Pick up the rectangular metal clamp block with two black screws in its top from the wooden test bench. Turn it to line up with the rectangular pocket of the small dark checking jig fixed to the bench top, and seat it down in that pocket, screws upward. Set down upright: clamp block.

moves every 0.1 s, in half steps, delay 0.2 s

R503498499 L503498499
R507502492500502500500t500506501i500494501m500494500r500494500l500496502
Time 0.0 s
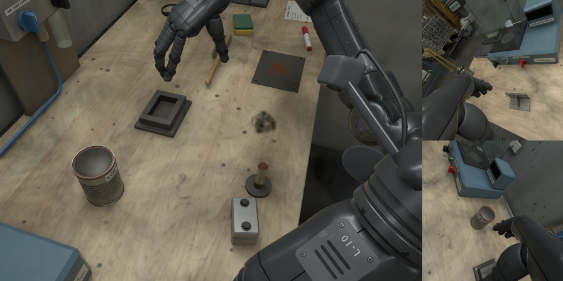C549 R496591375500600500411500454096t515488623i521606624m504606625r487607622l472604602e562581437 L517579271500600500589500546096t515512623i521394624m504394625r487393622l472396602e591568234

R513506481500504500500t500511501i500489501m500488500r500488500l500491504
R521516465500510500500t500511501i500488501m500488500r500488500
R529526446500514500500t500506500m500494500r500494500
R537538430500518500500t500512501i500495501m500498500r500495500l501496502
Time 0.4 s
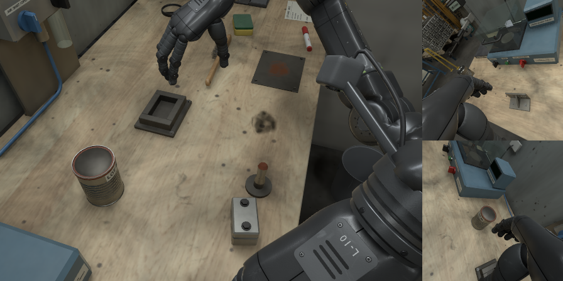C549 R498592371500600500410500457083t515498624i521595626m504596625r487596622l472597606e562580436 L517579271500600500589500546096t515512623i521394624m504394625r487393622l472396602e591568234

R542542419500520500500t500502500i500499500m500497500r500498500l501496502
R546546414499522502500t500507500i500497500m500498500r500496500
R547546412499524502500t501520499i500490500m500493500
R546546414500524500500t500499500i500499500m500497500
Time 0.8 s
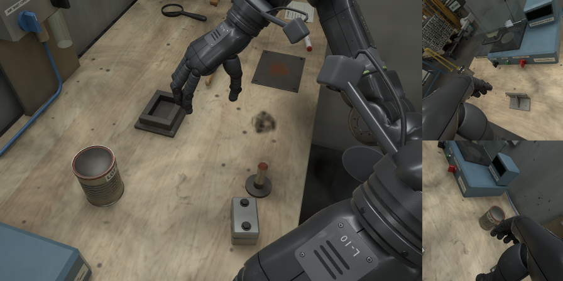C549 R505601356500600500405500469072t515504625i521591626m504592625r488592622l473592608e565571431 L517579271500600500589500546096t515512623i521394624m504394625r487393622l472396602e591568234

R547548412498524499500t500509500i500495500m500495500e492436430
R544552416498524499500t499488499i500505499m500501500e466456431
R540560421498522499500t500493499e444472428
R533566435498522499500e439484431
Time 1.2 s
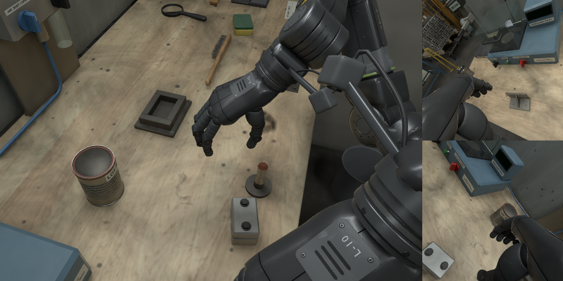C549 R514612338500600501401500486059t515513625i521586626m504588625r488590622l473592608e563558417 L518579271500600500589500546096t515512623i521394624m504394625r487393622l472396602e591568234

R527570452498520499500i500501500e437494436
R519560470497514501500e443508455
R512544485e451520477
R506526496e468522493
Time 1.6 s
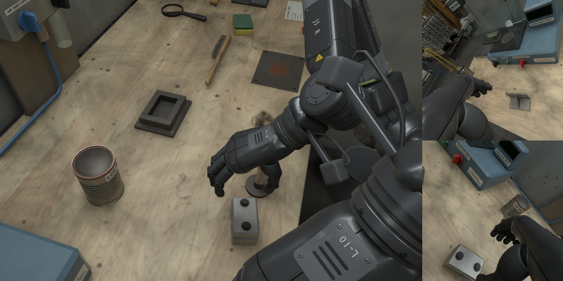C549 R519626328500600500400500499070t515504624i521590625m504590625r488590622l473592608e551556404 L517579271500600500589500546096t515512623i521394624m504394625r487393622l472396602e591567234

Re484512499
hold
hold
hold
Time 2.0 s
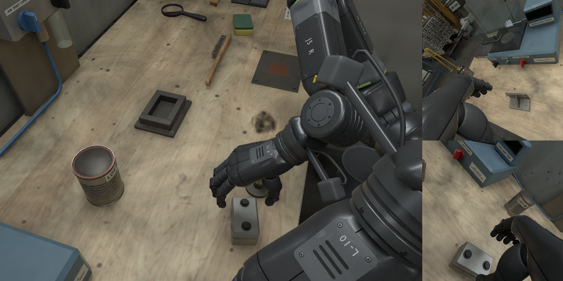C549 R519629327499600500400499500070t515504624i521590625m504590625r488590622l473592608e546559404 L517579271500600500589500546096t515512623i521394624m504394625r487393622l472396602e591567234

hold
hold
R503496499
hold
R505496498
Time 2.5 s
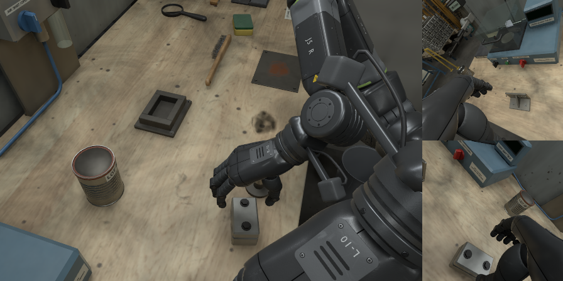C549 R519629327500600500400500500070t515504624i521590625m504590625r488590622l473592608e546559404 L517579271500600500589500546096t515512623i521394624m504394625r487393622l472396602e591567234

hold
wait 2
R503506499e492506497
R505516498e482512496
R508530496e469522492
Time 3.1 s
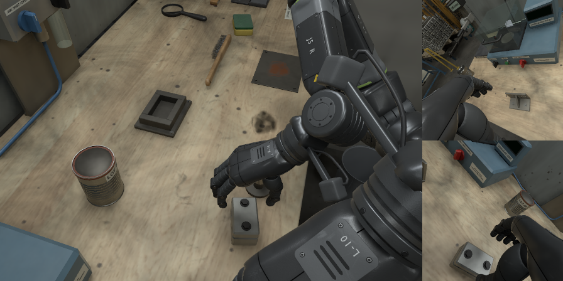C549 R520629327499600500400499500070t515504624i521590625m504590625r488590622l473592608e546559404 L517579271500600500589500546096t515512623i521394624m504394625r487393622l472396602e591567234

R508544496e460528486
R507552498e456532485
R505550498e465526484
R503538499e477516486
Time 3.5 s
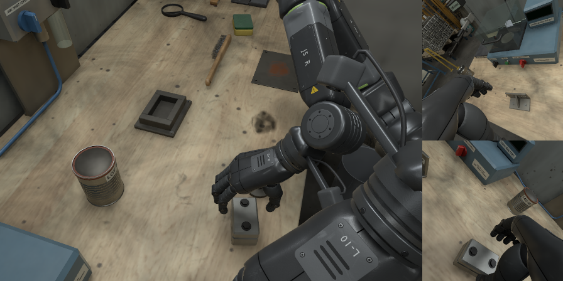C549 R520637327500600500400500500070t515504624i521590625m504590625r488590622l473592608e539564401 L517579271500600500589500546096t515512623i521394624m504394625r487393622l472396602e591567234

R503524499
R503508499500500500500
hold
hold
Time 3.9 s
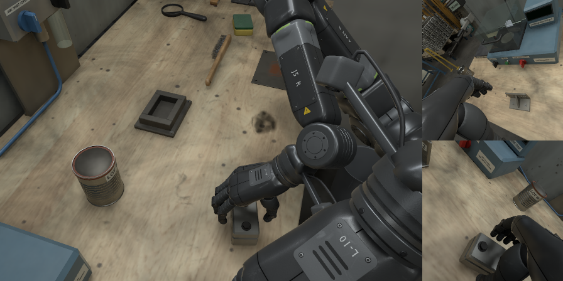C549 R521644326500600500400500500070t515504624i521590625m504590625r488590622l473592608e536566399 L517579271500600500589500546096t515512623i521394624m504394625r487393622l472396602e591567234

hold
R503502499t500507500i500494500m500494500r500495500l500491501e494506498
R503504499t500513500i500489500m500489500r500489500l500486501e489514496
Rt500513500i500488500m500488500r500488500l500486501e491510497
R503500499t500511500i500488500m500488500r500488500l500488500
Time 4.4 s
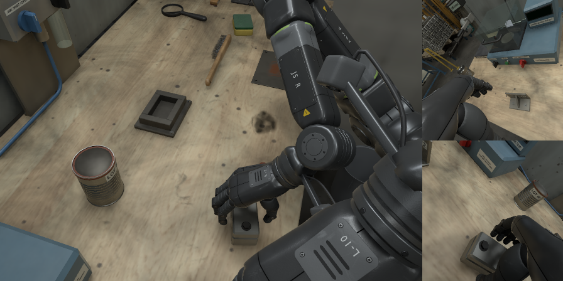C549 R521645326500600500400500500064t515507624i521587625m504587625r488588622l473587609e535567399 L517579271500600500589500546096t515512623i521394624m504394625r487393622l472396602e591568234

R504498499t500510500i500488500m500488500r500488500l500488500
Rt500505500i500498500m500499500r500498500l500501500
Rt501522495i500492498m500498498r500498499l500502500
Rt502538489i500486496m500496497r500499499l501505500
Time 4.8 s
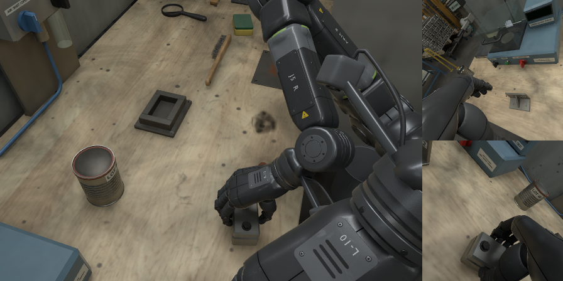C549 R521645326500600500400500500046t516514625i521575626m504575626r487574622l472572609e534567399 L517579271500600500589500546096t515512623i521394624m504394625r487393622l472396602e591567234

R501498498502502501500t502540487i499482495m500492497r500496499l500499500
R501496498t502540487i499477495m501487497l500499500
R501486498500500500500l500499500e500506506
R503472499t501538487l500499500e501510515
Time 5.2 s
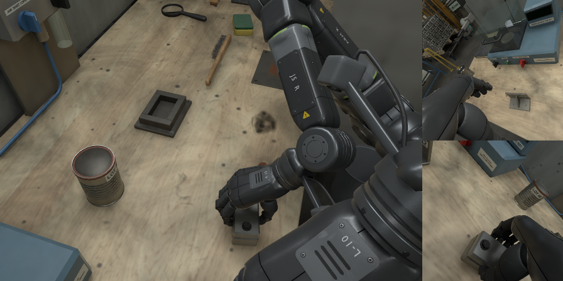C549 R521645326500600500400500500044t517518624i521577625m504577625r487576622l473576610e534567398 L517579271500600500589500546096t515512623i521394624m504394625r487393622l472396602e591567234

R502452501r501495499e511500518
R504438499e519488517
R504438499e521488513
R503454499
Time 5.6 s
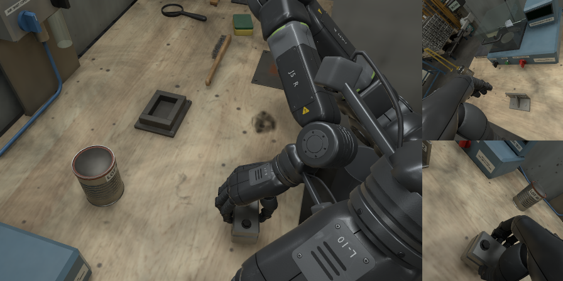C549 R520639326500600500400500500044t517518624i520577625m504577625r487576622l472576610e536567402 L517579271500600500589500546096t515512623i521394624m504394625r487393622l472396602e591567234

R503474499
hold
R503494499t500539486m500488497
hold
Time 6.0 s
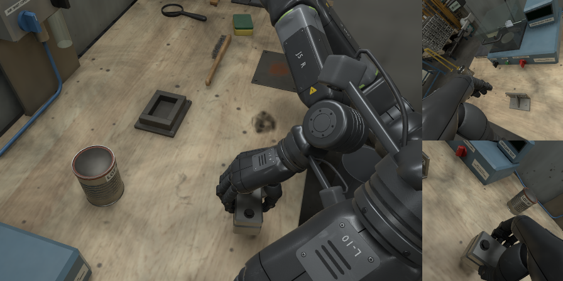C549 R521632326500600500400500500044t517518624i520577625m504576625r488576622l472576610e538566403 L517579271500600500589500546096t515512623i521394624m504394625r487393622l472396602e591567234

hold
R496488511502502501500
R487482525
R473474548501506503500
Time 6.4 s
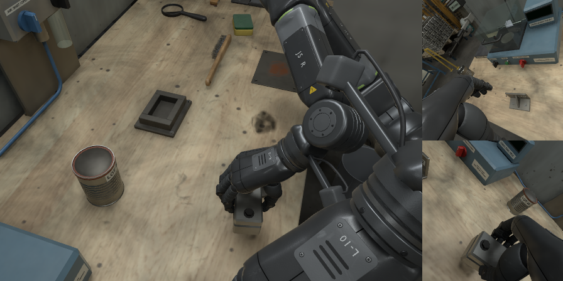C549 R520632327500600500400500500044t516518624i520577626m504577625r487576622l472576610e538566404 L517579271500600500589500546096t515512623i521394624m504394625r487393622l472396602e591567234

R463472565502506505500
R455476582502508505500e515558579
R448482590502508505500e513576580
R447490594505510504500t499539486
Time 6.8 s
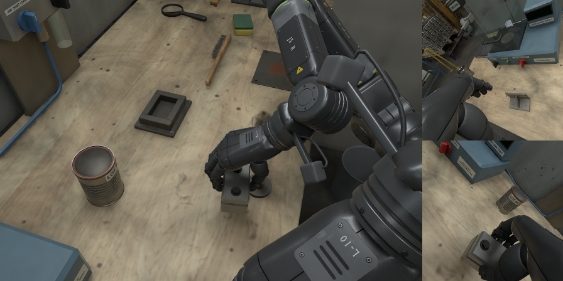C549 R513628340498600501400498505044t516518624i520577626m504577625r487576622l472576610e541574417 L517579271500600500589500546096t515512623i521394624m504394625r487393622l472396602e591567234

R445492593505510504500
R447494592504510506500
R447494594504510506500
R447494594504510506500
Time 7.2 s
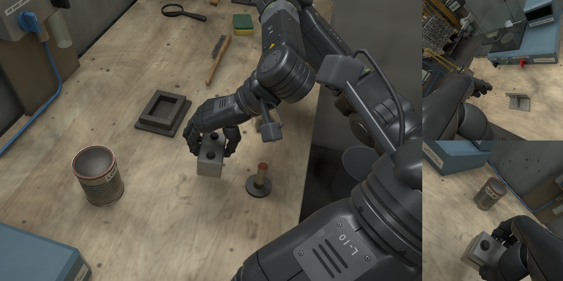C549 R501627359496600504401496511044t515518624i520577626m504577625r487576622l472576610e545591431 L517579271500600500589500546096t515512623i521394624m504394625r487393622l472396602e591568234

R444492595504510506500
R444492595505510504500
R444492595505508504500
R444494595506508506500
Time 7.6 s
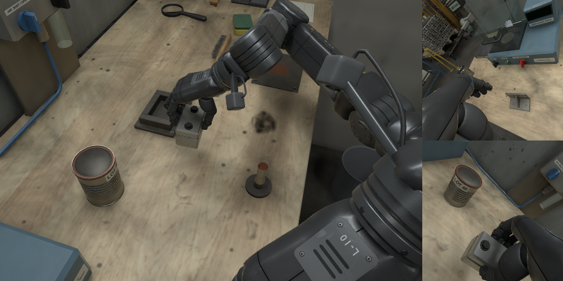C549 R489628379494600506402493518044t515518624i520577626m504577625r487576622l472576610e548608439 L517579271500600500589500546096t515512623i521394624m504394625r487393622l472396602e591568234

R447496592506510506500
R452500585504510506500
R455504576505508504500
R465508558
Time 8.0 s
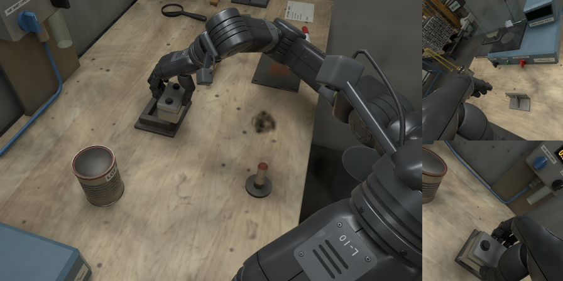C549 R478629398492599509403490524044t515518624i520577626m504577625r488576622l472576610e550621441 L517579271500600500589500546096t515512623i521394624m504394625r487393622l472396602e591568234

R479508537503502503500e506520502
R492502516e509510505
R501494504
R503490499
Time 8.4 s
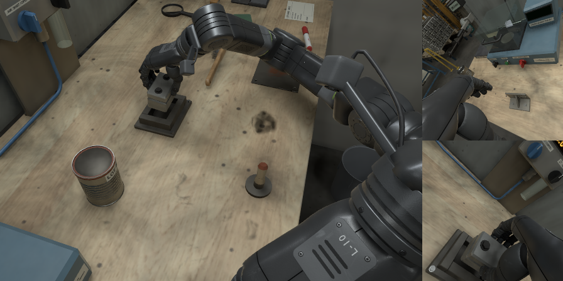C549 R472632407491599511404489526044t515518624i520577626m504577625r488576622l472576610e551626441 L517580271500600500589500546096t515512623i521394624m504394625r487393622l472396602e591568234

hold
hold
hold
hold
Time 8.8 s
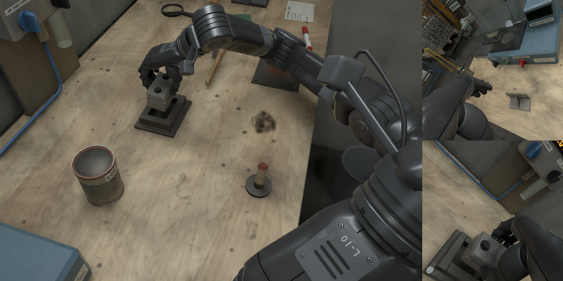C549 R472632407491599511404488526044t515518624i520577626m504577625r488576622l472576610e552625441 L517579271500600500589500546096t515512623i521394624m504394625r487393622l472396602e591568234

R505490498
hold
hold
hold
R501504498502502501500
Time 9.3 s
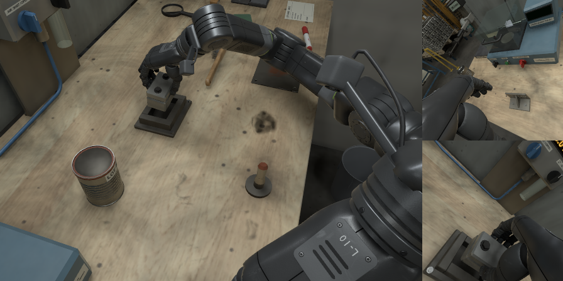C549 R473631407491599511404488526044t515518624i520577626m504577625r488576622l472576610e552625441 L517579271500600500589500546096t515512623i521394624m504394625r487393622l472396602e591568234

R501516496501504503500
R501518496501504503500
R504512495
R508502490
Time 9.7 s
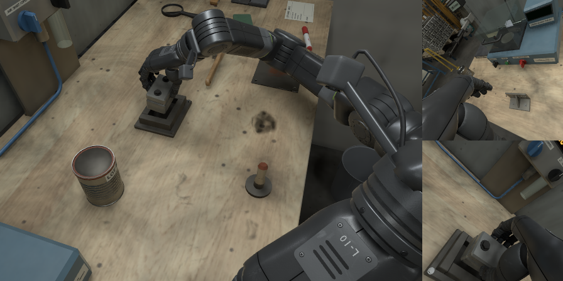C549 R472635407490599512405487528044t515518624i520577626m504577625r488576622l472576610e552627441 L517579271500600500589500546096t515512623i521394624m504394625r487393622l472396602e591568234

R512498483
R512494485
R508496490499500497500
R504500495492500493500
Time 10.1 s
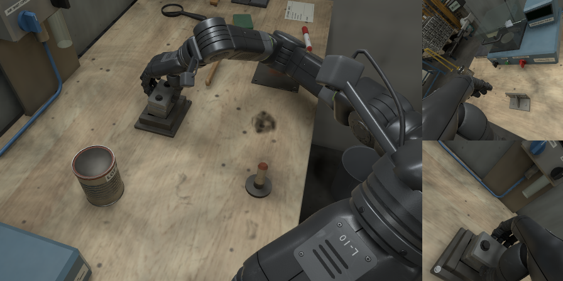C549 R473636405490599512405486528044t514518624i520577626m504577626r488577622l472576609e552627441 L517579271500600500589500546096t515512623i521394624m504394625r487393622l472396602e591568234

R501504498487498489500t503538486i501477494r500495499
R499508502486496487500
R499512504486496487500
R499516504489496490500
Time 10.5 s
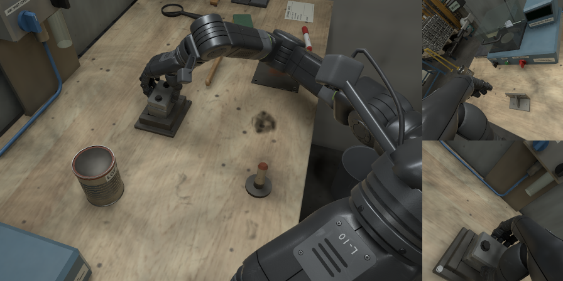C549 R472637406495600506404493528044t513519624i521577626m503577626r487577621l472577609e552627441 L517579271500600500589500546096t515512623i521394624m504394625r487393622l472396602e591568234

R501516503494498494500
R502514501
R502510501
R502504501
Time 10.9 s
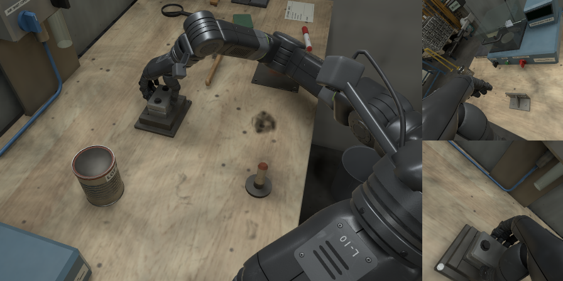C549 R472641406499600501404499527044t514518624i521577625m504577626r487577621l472577609e552629441 L517579271500600500589500546096t515512623i521394624m504394625r487393622l472396602e591568233

hold
Rt503539487l499498500
hold
hold
R503498499t501521495i500488498m500493498r500498500l500499500 L504498499
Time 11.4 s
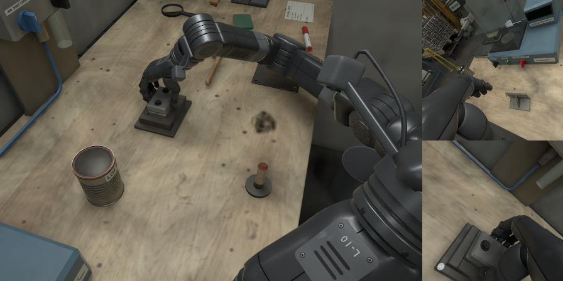C549 R472642407500600500404500527044t514518624i522577625m504577626r487577621l472576609e553629441 L517579271500600500589500546096t515512623i521394624m504394625r487393622l472396602e591568234

Rt499500500i500500501m500499500r500501500l501500500
Rt500499500i500501500m500501500l500501500
R504496499t500499500i500502500m500502500r500502500l500502500
R504496499t500499500i500502500m500502500r500502500l500503500
R503494499t500498500i500502500m500503500r500503500l500504500
R503484499t500491500i500508500m500508500r500508500l500508500
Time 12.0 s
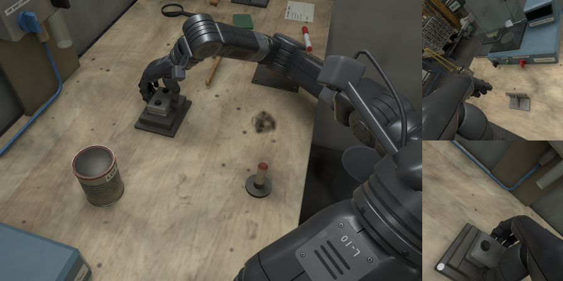C549 R472642407500600500404500526049t514515624i522580626m504579626r487579622l472578609e553629441 L517579271500600500589500546096t515512623i521394624m504394625r487393622l472396602e591568234

R503472499t501488500i500512500m500512500r500513500l500512499
R503454499i500510500m500509500r500510500
R505438498i499503500m500503500r500504500
R512424496t500499500
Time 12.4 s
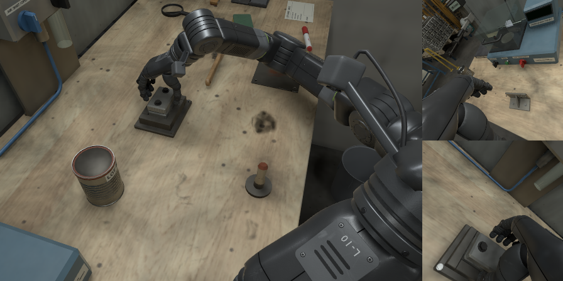C549 R472637407500600500404500526070t515505624i522591626m504590626r487591622l472591609e552626441 L517579271500600500589500546096t515512623i521394624m504394625r487393622l472396602e591568234

R520416492
R530422485
R536438481
R533460484
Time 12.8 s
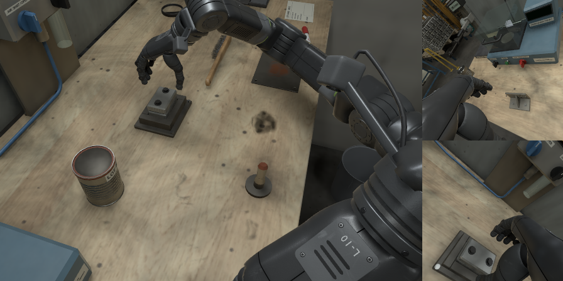C549 R475622405500600500404499527071t515504624i521590626m504590626r487591622l472592608e550616441 L517579271500600500589500546096t515512623i521394624m504394625r487393622l472396602e591568234

R523474489
R515486494
hold
hold
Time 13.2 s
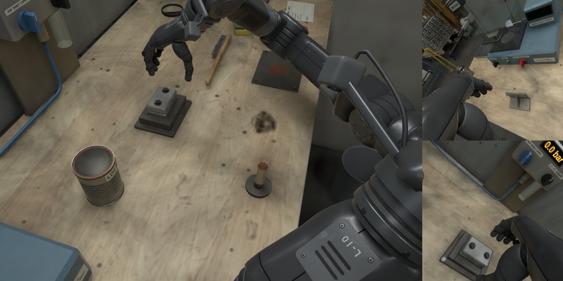C549 R480616403500600501404499526071t515504624i521590626m504590626r487591622l472592608e550613440 L517579271500600500589500546096t515512623i521394624m504394625r487393622l472396602e591568234

hold
hold
hold
hold
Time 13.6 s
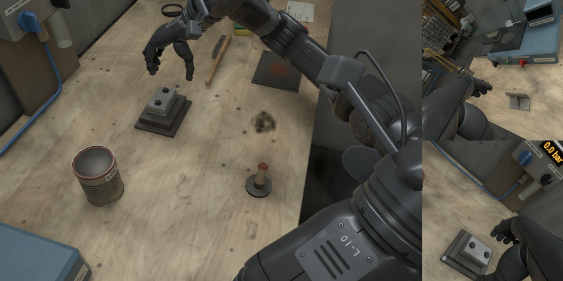C549 R480616403500600500404500526071t515504624i521590626m504590626r487591622l472592608e550614440 L517579271500600500589500546096t515512623i521394624m504394625r487393622l472396602e591568234

hold
hold
hold
hold
